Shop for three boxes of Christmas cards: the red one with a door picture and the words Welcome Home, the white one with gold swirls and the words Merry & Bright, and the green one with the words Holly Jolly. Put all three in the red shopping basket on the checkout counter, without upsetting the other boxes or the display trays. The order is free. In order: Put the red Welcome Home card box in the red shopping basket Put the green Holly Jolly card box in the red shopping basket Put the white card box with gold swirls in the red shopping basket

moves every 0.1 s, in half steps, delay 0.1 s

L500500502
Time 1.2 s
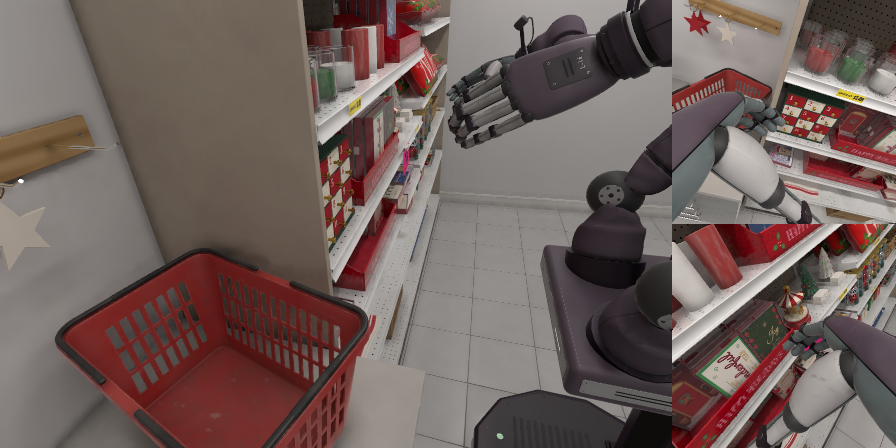C529 R576552503419557487491509599114t515476637i521609641m504609641r487610636l472611618e704533439 L554534383498564577600495507114t515524637i521391641m504391641r487390636l472389618e659542315

Lm500502500
Li498500500m500520499r500512501l500503502
R498500502 Li496500500m500553482r501549491l498528508
Li495500500m502565459r502571464l501567494
Li496500500m503549444r504559438l505575460
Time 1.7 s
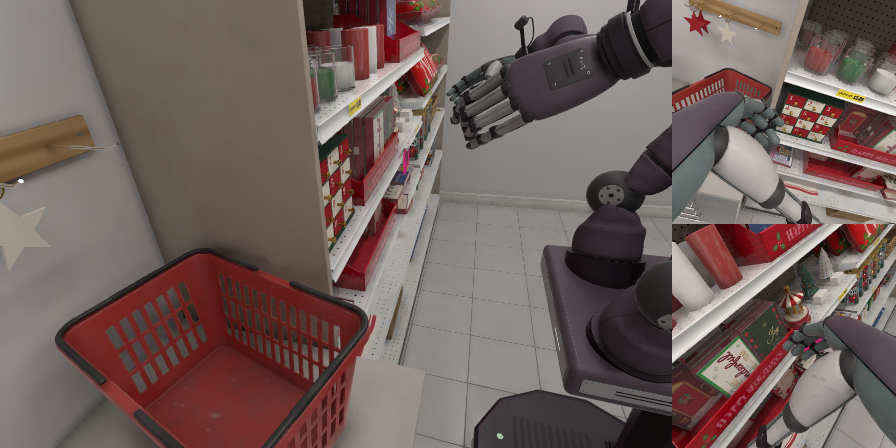C529 R576552503419557487491509599114t515476637i521609641m504609641r487610636l472611618e704533439 L554534383498564577600495507092t515525637i517391641m504444622r489440625l471423626e659542315

R500500502 Lr502528451l507546439
Lr501506472l504512454
Lm500501495r500500491l502497480
Lt500499500i500501500m500500498r500500495l501498494
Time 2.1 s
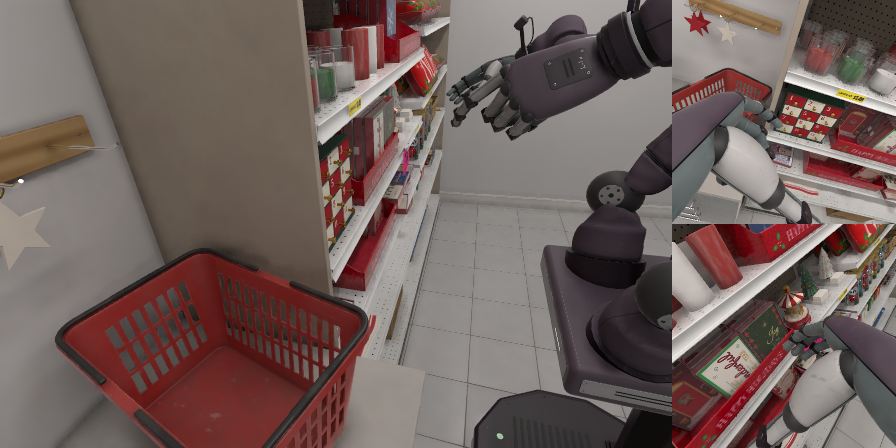C529 R576552503419557487491509599114t515476637i521609641m504609641r487610636l472611618e704533439 L554534383498564577600495507082t515525637i515391641m507465581r491468572l477469565e659542315

R507502509500494500500 L493504509498504504500t500496502i500505500
R519506524500488500500 L483514522495508511500t500493502i500506500l500500499
R529510539500480500500 L469526540492514519500t500484502i500512500
R536514550500474500500 L459536557489520525500i500512500
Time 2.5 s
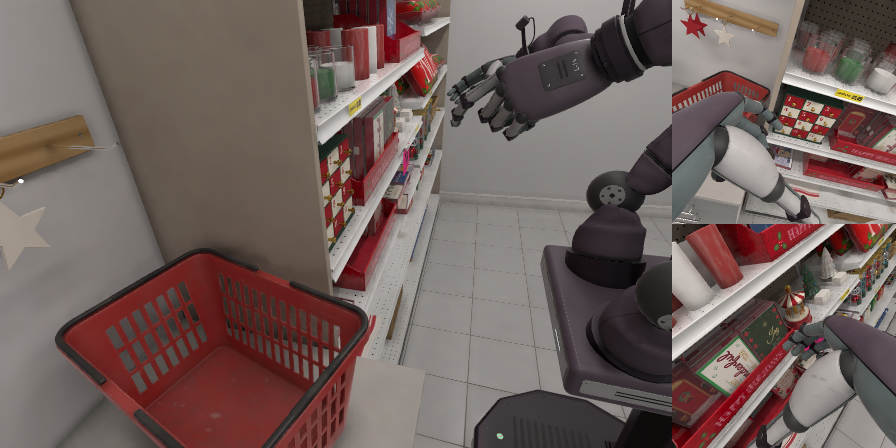C529 R578552505420557483486508599114t515476637i521609641m504609641r487610636l472611618e707534443 L552536385498565576600500504071t515518639i515398641m507465580r491468571l478468562e657542315

R539516554500472500500 L452544568490524531500i500512500
R541516556500470500500 L447548575488526536500i500512500
R541516556500470500500 L445554579488526538500i500512500
R541516554500470500500 L443556581489526540500t500496498i500512500
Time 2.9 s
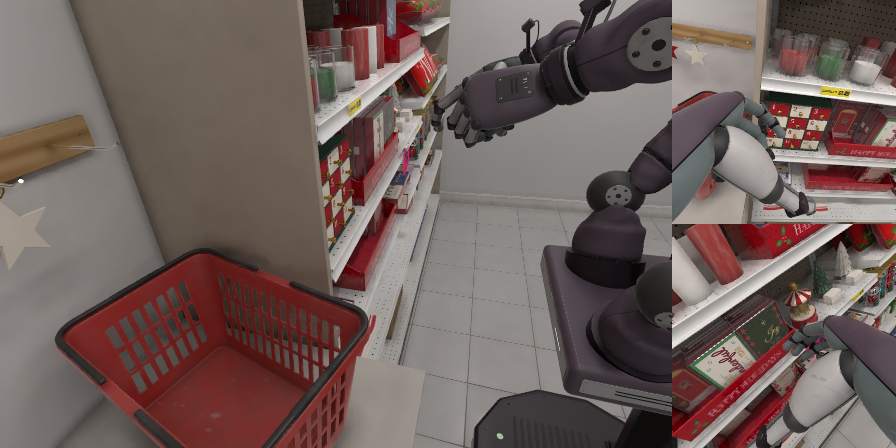C529 R585555513423557471470508595114t515476637i521609641m504609641r487610636l472611618e714538457 L544543396496570572598517489052t515507640i515415641m507465580r491468571l478468562e650539314

R541516554500470500500 L446558585489524542500t500490499i500511500
R541516554500470498500 L446560587491524541500t500489500i500505500
R541514554500470498500 L450562589493522543500t500489500i500504500
R538516552500470498500 L451564593493520545500t500498500i500505499m500500499r500500499
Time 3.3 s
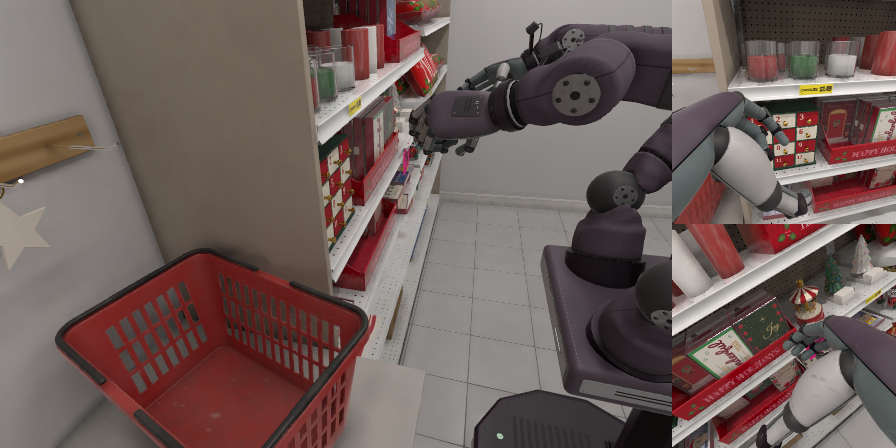C529 R592557521429557458455509589114t515476637i521609641m504609641r487610636l472611618e719544471 L535552410490572568589537474036t515495640i515424641m507465580r491468571l478468562e640536315

R538514552500472500500e518544584 L455568596496516547500t500487500i501518496m500500497r500499497l500500498
R538516552500472500500 L458570602498514547500t499500500i500499500m499500500r501500500l500500501
R541514554500470500500 L467572609498510547500t500499500m500500501l500500501
R540516552500470500500 L473572614500506548500t500503500i499490502l500500501
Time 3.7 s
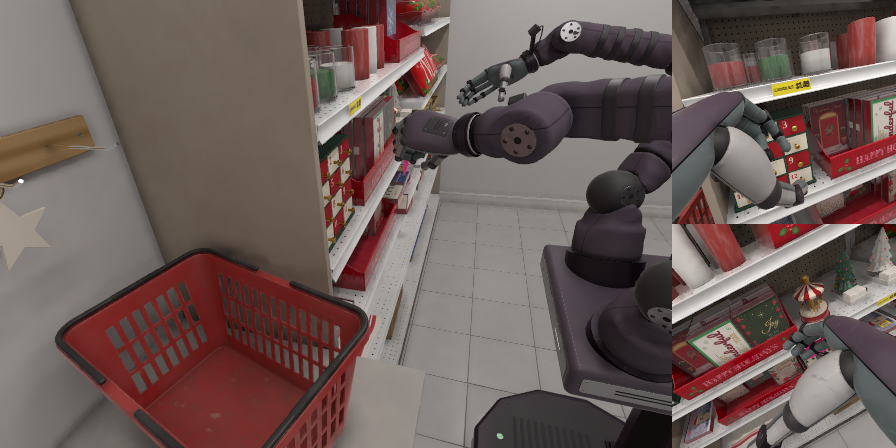C529 R598560529437557448441509581114t515476637i521609641m504609641r487610636l472611618e722551484 L528563425478570568575557466029t515491640i515428640m506465579r492468570l478468563e629530321

R536514548500472500500 L484568619500500548500
R533514542500476500500 L494566622500494548500
R524508529500482500500 L506554620499484544500
R514504516 L518544617499474540500
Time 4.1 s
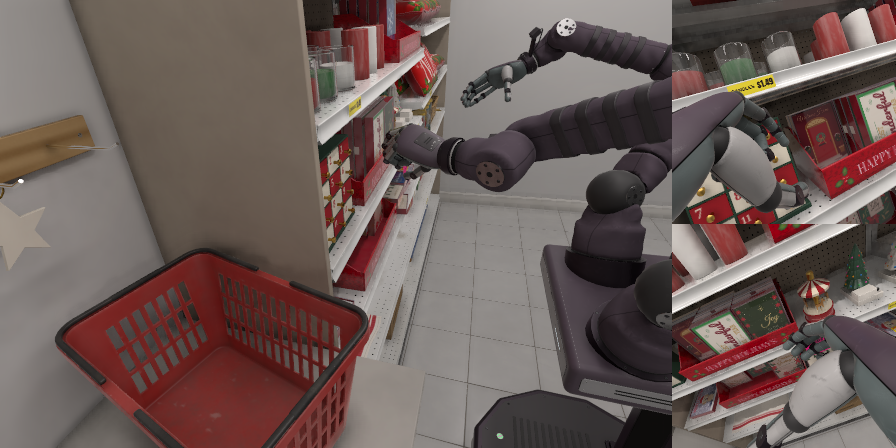C529 R604562536445557439431509572114t515476637i521609641m504609641r487610636l472611618e721556494 L525573445459562567558574466030t515491640i515426640m507465580r492468570l478468563e619523337

L527528610496466535500
L532516601494462531500
L533506593493458527500
L531500587493458525500
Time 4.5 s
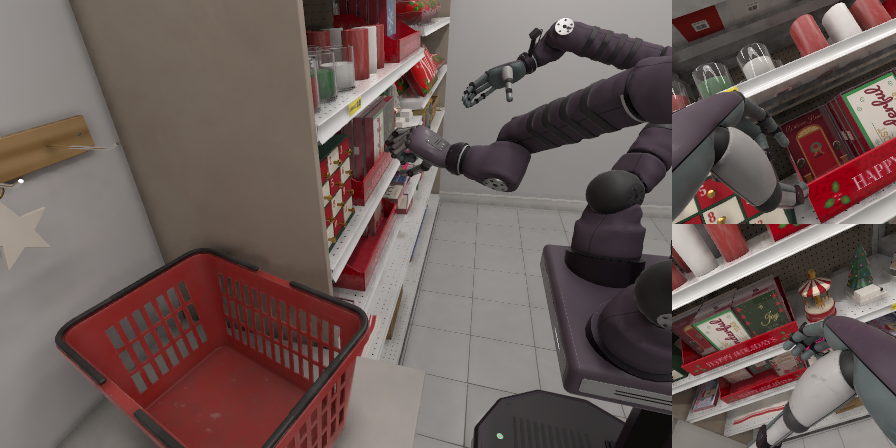C529 R605562536446557438429509570114t515476637i521609641m504609641r487610636l472611618e721557495 L528576462437554556549584475030t515491640i515426640m507465580r492468570l478468563e605523350

L526496582495458525500
L517492575497460525500
L512492565499464524500e452522623
L506492554501468522500
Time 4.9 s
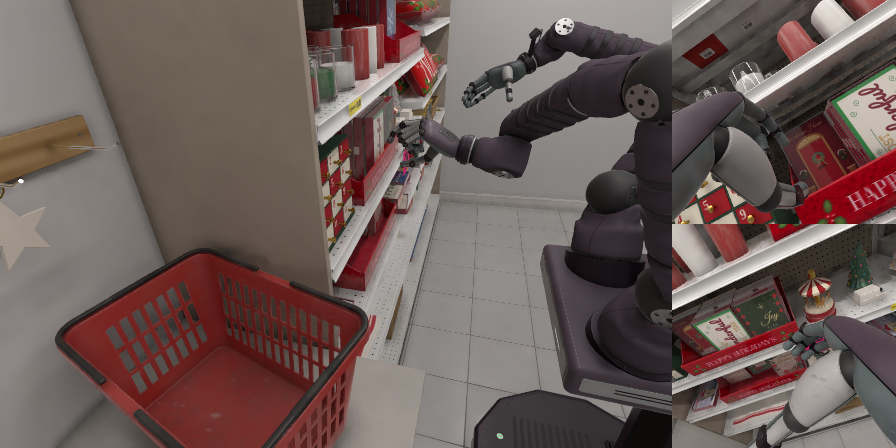C529 R605562537446557438429509570114t515476637i521609641m504609641r487610636l472611618e721557495 L530574475418544537541590484030t515491640i515426640m507465580r492468570l478468563e593525369

L505494538500476516500
L503494522501486510500
L501496508
hold
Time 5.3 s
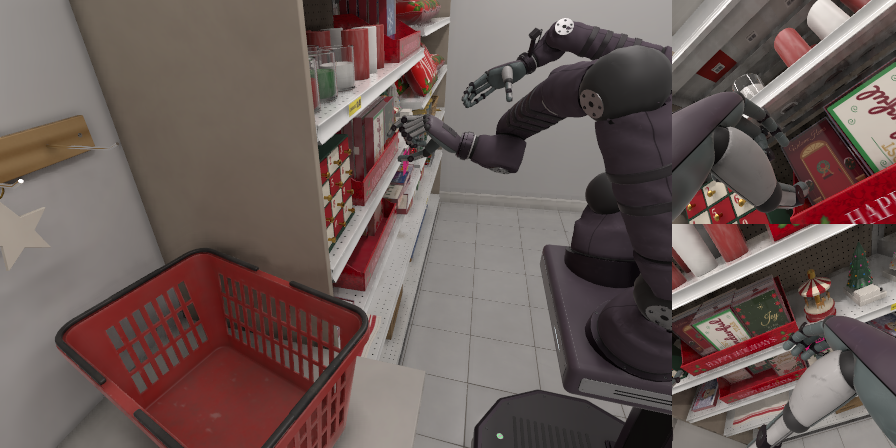C529 R605562536446557438429509570114t515476637i521609641m504609641r487610636l472611618e721557495 L531573478413539530537592487030t515491640i515426640m507465580r492468570l478468563e591528379

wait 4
R502498496 L502498496
R501496494 L501498494
hold
hold
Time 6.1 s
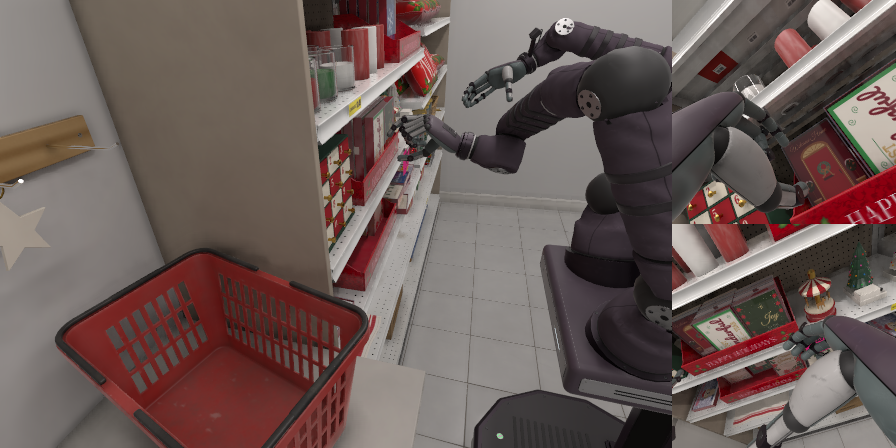C529 R605562536446557438429509570114t515476637i521609641m504609641r487610636l472611618e721557495 L531573478413539531537592487030t515491640i515426640m507465580r492468570l478468563e591528379

hold
L496498498500500502500
L476502505503500508500
L451506514506500517500
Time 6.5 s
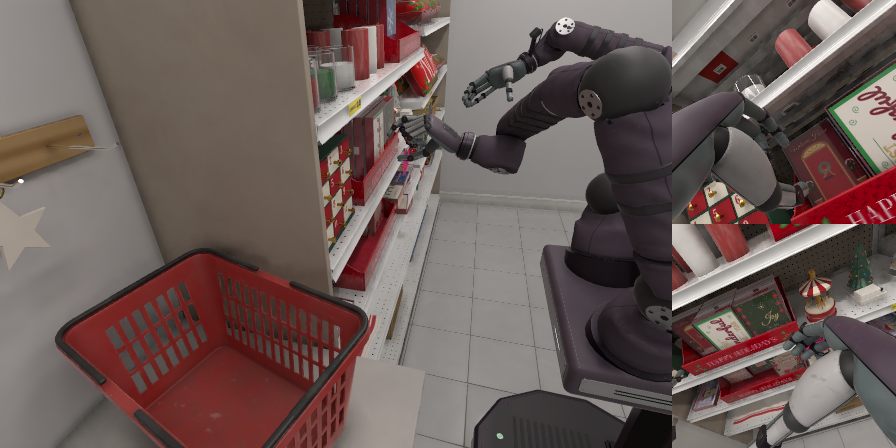C529 R605562536446557438429509570114t515476637i521609641m504609641r487610636l472611618e721557495 L530573478413538531536592487030t515491640i515426640m507465580r492468570l478468563e591528380

L426512523509500525500
L409514529510500529500t500501500i500499500
L405512530509500525500
L409506527509500521500t500504500i500495500
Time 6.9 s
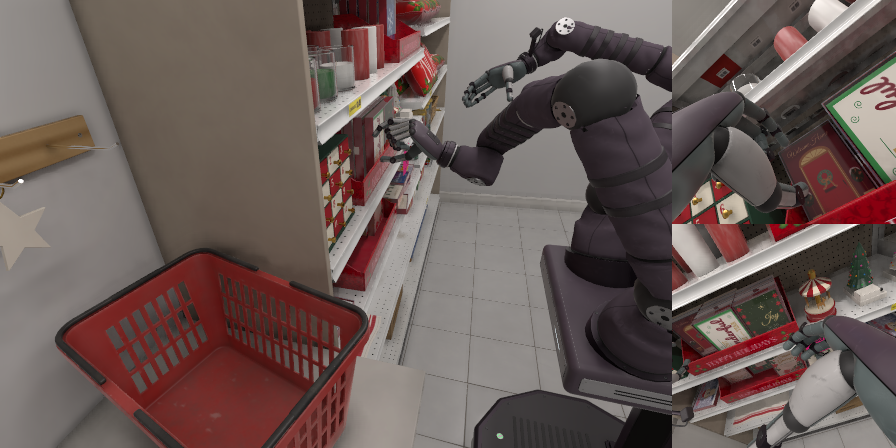C529 R605562536446557438429509570114t515476637i521609641m504609641r487610636l472611618e721557495 L517575483408525532523597492032t515492640i515425640m507465580r492468570l478468563e584533388

L417500526
L424498523503500510500t500505500i500495500
L440494517t500508500i500493500
L457492511t500505500i500495500
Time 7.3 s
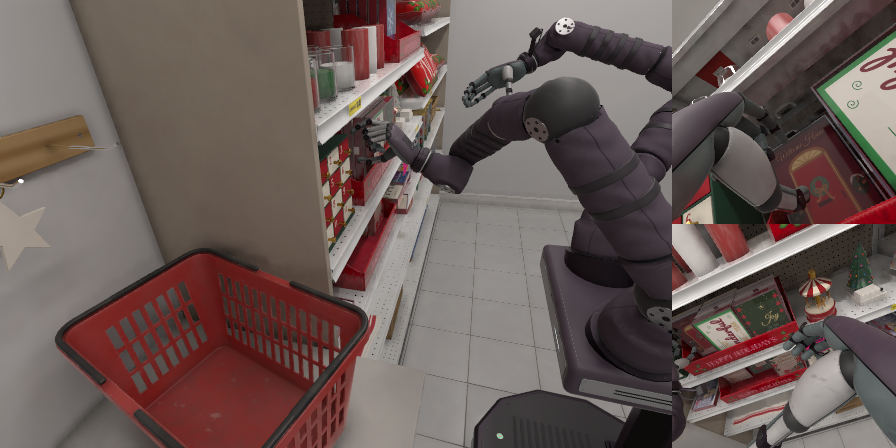C529 R605562536446557438429509570114t515476637i521609641m504609641r487610636l472611618e721557495 L504574487407518532517598494041t515498640i515419640m507465580r492468570l478468563e578539393

L473486507t500511499i500489500
L480486504t500504499i500496500
L482486504t500513500i500487500
L480486504t500506500i500495500
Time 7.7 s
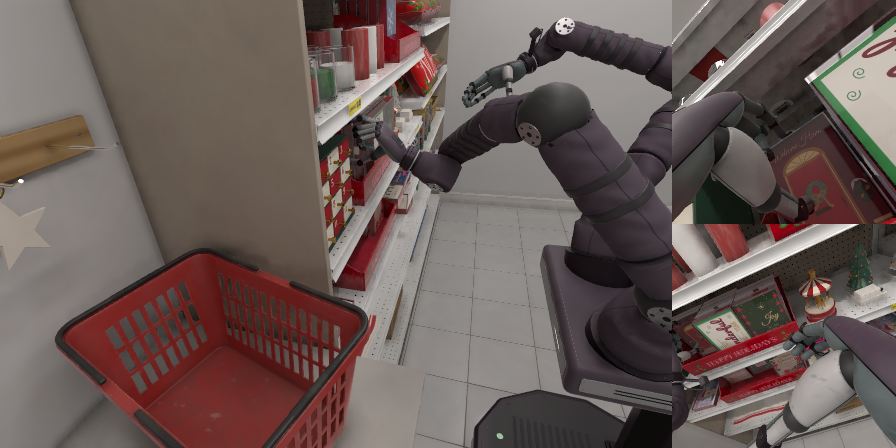C529 R605562536446557438429509570114t515476637i521609641m504609641r487610636l472611618e721557495 L500573489407518532517598494055t515507640i515409641m507465580r492468570l478468563e577540394

L475486507t500510500i500490500
L467486508
L459488511
L457492511
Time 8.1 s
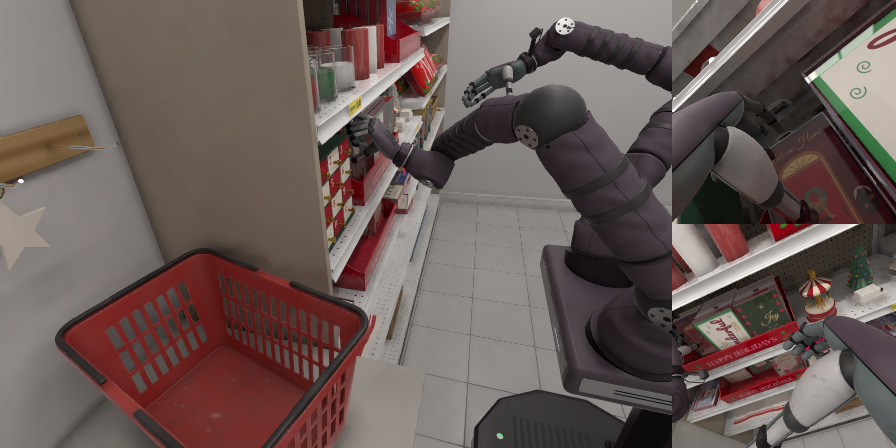C529 R605562536446557438429509570114t515476637i521609641m504609641r487610636l472611618e721557495 L495571490407518532517598494070t515517640i515399641m507465580r492468570l478468563e576541395

L469502508
L482512504
L494518499
L502518498
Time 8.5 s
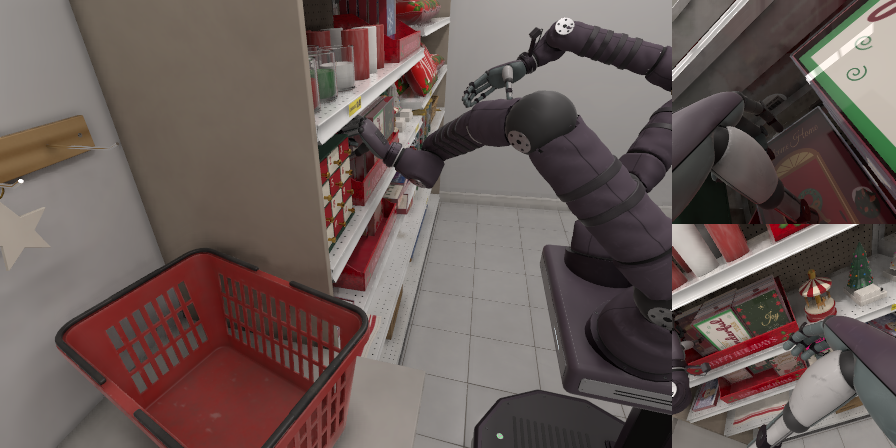C529 R605562536446557438429509570114t515476637i521609641m504609641r487610636l472611618e721557495 L491572492407518532517598494070t515517640i515399641m507465580r492468570l478468563e574543396

L509510495t500501500
L517504492
L527500489
L533498486
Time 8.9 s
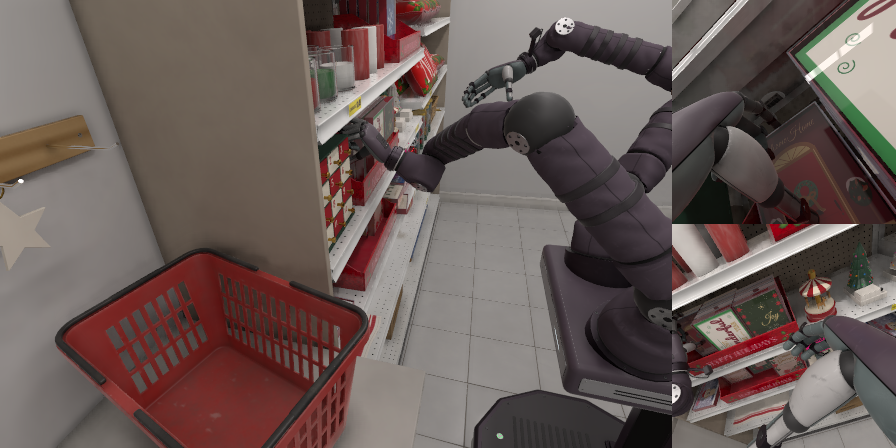C529 R605562536446557438429509570114t515476637i521609641m504609641r487610636l472611618e721557495 L493574491407518532517598494072t515518640i515398640m507465580r492468570l478468563e575543396

L535500486i501501500
L534500484i501502500
L535502486e505490487
L533498486e505492489
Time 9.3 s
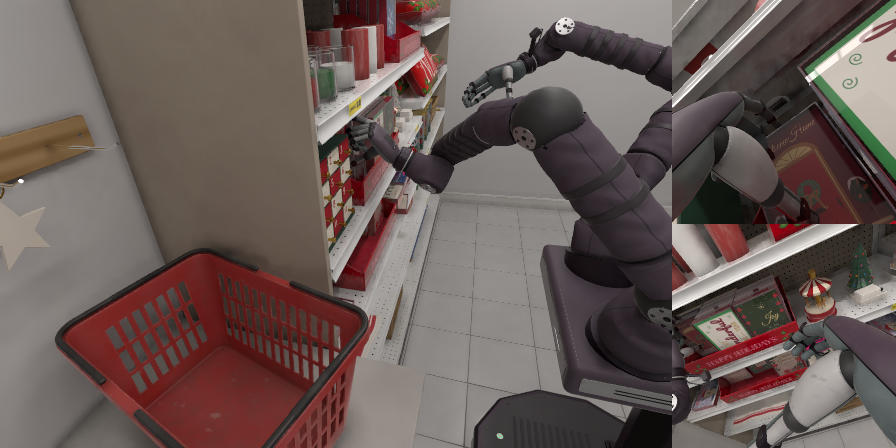C529 R605562536446557438429509570114t515476637i521609641m504609641r487610636l472611618e721557495 L499574489407518532517598494072t515518640i515397640m507465580r492468570l478468563e576541395

L523488489502500502500i500503501
L515476492502500504500t500495500i500502501
L511472495503500506500t500492502i500510501m500500499r499500499l500500499
L513476492503500506500t500482504i500520500m500500496r499500496l500500497
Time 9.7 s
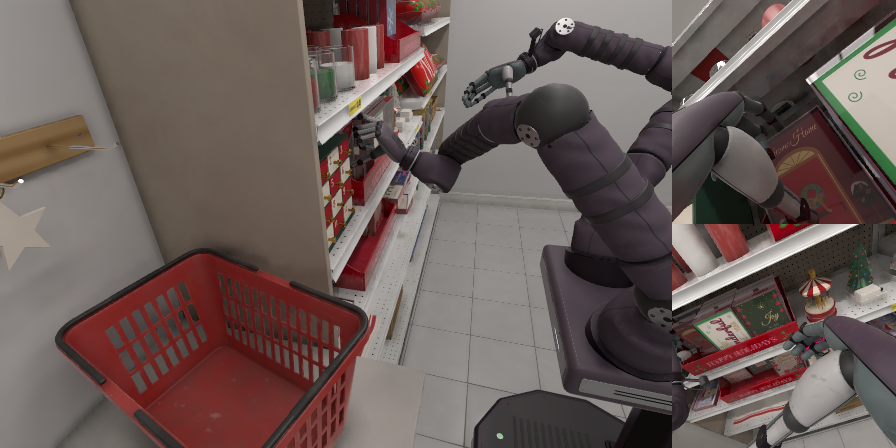C529 R605562536446557438429509570114t515476637i521609641m504609641r487610636l472611618e721557495 L501571488407516533515599495065t515513640i515401641m507465580r492468570l478468562e577539393

L515486492t501471503i501532498r500500496
L513492492t500495498i500503499m500500502r500500501l500500501
L513498492500500502500i500498499
L515500492t500512498i500503499m500500502r500499502l500500501
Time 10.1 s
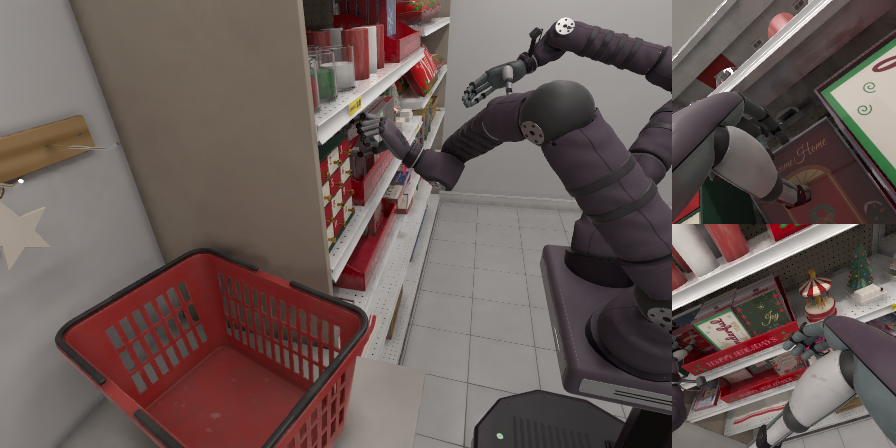C529 R605562536446557438429509570114t515476637i521609641m504609641r487610636l472611618e721557495 L503570488407514533514599495045t515501641i515417640m507465579r491468569l478468562e578539393

L519502492t500505500i500514499m500500498r500499499l500500499
L523502489500500498500t500500501m500500496r500499497l500499498
L525502489500500496500l500499498
L529502487497500492500t500496500i500503500m500500498r500500498
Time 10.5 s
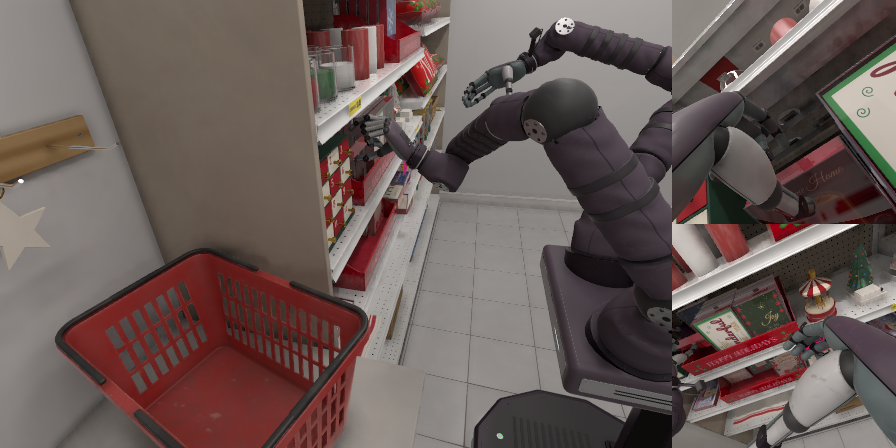C529 R605562536446557438429509570114t515476637i521609641m504609641r487610636l472611618e721557495 L506571487407515533514599495044t515506641i515431639m507465576r491467567l478467560e579537392

L531502486497500490500t500496500l500500499
L533502486494500485500i500502500m500500499
L535502486491500475500t500497500i500502500
L535504486488500465500i500502500
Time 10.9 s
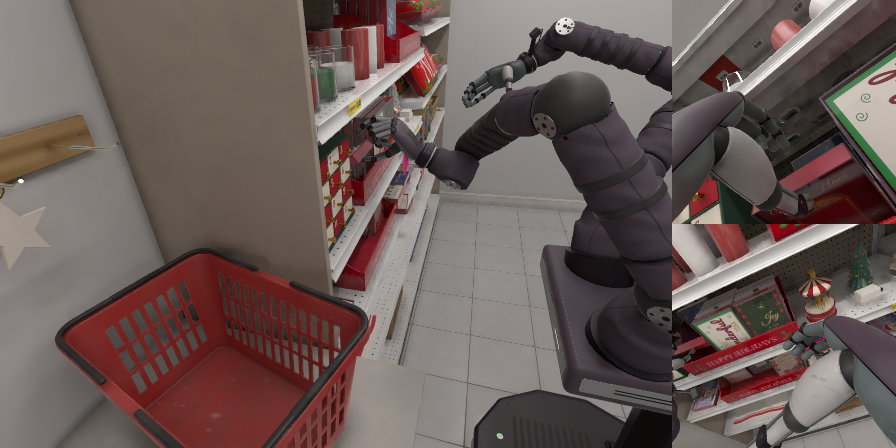C529 R605562536446557438429509570114t515476637i521609641m504609641r487610636l472611618e721557495 L511572485408523532521597492039t515503641i516433639m507465575r491467566l478467559e582535389

L535508486485500457500
L531512486485500456500t500494500i500506500r500500499l500500499
L523512489485500457500t500491499i500508499m500500499
L517510492488500463500t500490499i500501499
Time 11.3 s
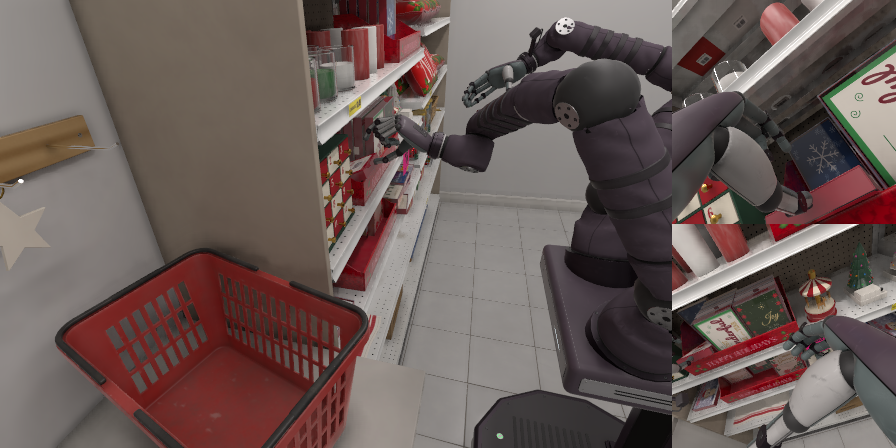C529 R605562536446557438429509570114t515476637i521609641m504609641r487610636l472611618e721557495 L516575483416545529543589485030t515497641i516439639m507465575r491467565l478467559e586530382

L509506495491500473500t500490499i500489501m500500505r500501505l500501504
hold
Lt500497500
L502498498
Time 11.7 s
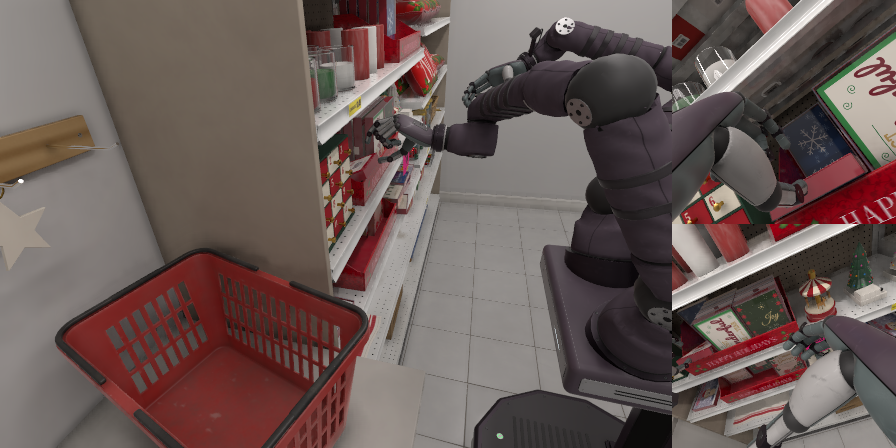C529 R605562536446557438429509570114t515476637i521609641m504609641r487610636l472611618e721557495 L517576483422556527553583481026t515488640i516429640m507465580r491468570l478468562e587529379

hold
hold
L498508498500500496500t500504500i500496500
L494520499499500492500t500506500i500494500
L486536502497500488500t500507500i500493500
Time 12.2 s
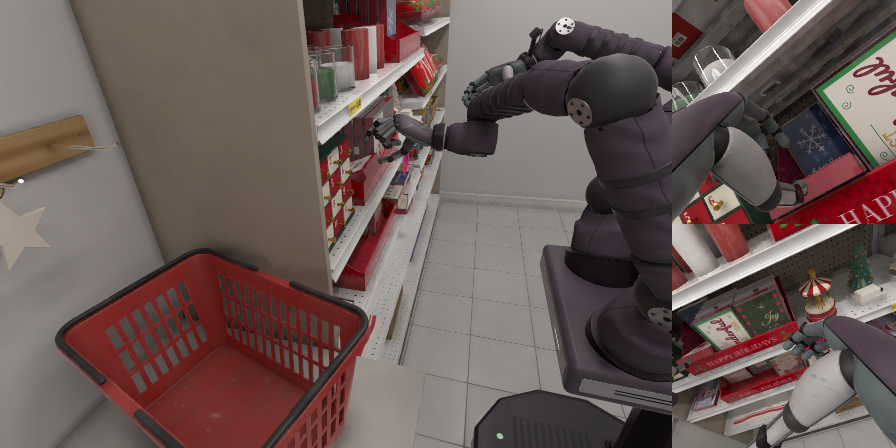C529 R605562536446557438429509570114t515476637i521609641m504609641r487610636l472611618e721557495 L517577483423557527554582481031t515491640i515425640m507465580r491468570l478468562e587530379

L480548504497500488500
L476554505497500488500
L475554507497500488500
L482548504497500490500
